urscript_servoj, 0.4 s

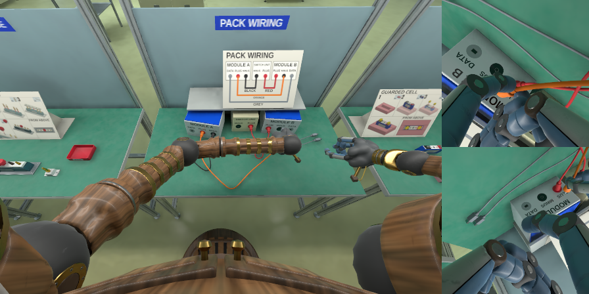R joints 93 106 -136 117 42 6 38, 546 -545 205, 65 31 -69, 63 29 72, 0, tips 0 34 114, 25 0 179, 0 -8 139, -25 0 179. L joints -10 53 -82 80 12 -77 81, 659 -336 124, 64 -20 -74, -73 14 -67, 0, tips 0 -34 114, 12 0 178, 0 8 139, -12 0 178. Torso joints 495. Base. Head 0 56. Camera 107 -6 877, 56 0 -83, 0 -100 0
servoj([1.6193, 1.8452, -2.3807, 2.0343, 0.7286, 0.0984, 0.6670]) # right
rq_move(255) # right
set_thumb([0.000, 0.034, 0.114]) # right
set_index([0.025, 0.000, 0.179]) # right
set_middle([0.000, -0.008, 0.139]) # right
set_ring([-0.025, 0.000, 0.179]) # right
servoj([-0.1810, 0.9303, -1.4375, 1.4035, 0.2104, -1.3517, 1.4050]) # left
rq_move(255) # left
set_thumb([0.000, -0.034, 0.114]) # left
set_index([0.012, 0.000, 0.178]) # left
set_middle([0.000, 0.008, 0.139]) # left
set_ring([-0.012, 0.000, 0.178]) # left
set_torso([0.495])
set_base([0.000, 0.000, 0.0000])
set_head([0.0010, 0.9785])

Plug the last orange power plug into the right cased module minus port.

servoj([1.6210, 1.8429, -2.3781, 2.0349, 0.7282, 0.0916, 0.6650]) # right
set_thumb([0.000, 0.034, 0.121]) # right
set_index([0.025, 0.000, 0.180]) # right
set_middle([0.000, -0.016, 0.127]) # right
servoj([-0.3951, 0.9897, -1.3665, 1.1024, 0.1952, -1.3596, 1.4942]) # left
set_thumb([0.000, -0.034, 0.122]) # left
set_index([0.000, -0.001, 0.172]) # left
set_middle([0.000, 0.015, 0.127]) # left
set_ring([0.001, -0.001, 0.170]) # left
set_torso([0.496])
set_base([0.000, 0.000, -0.0003])
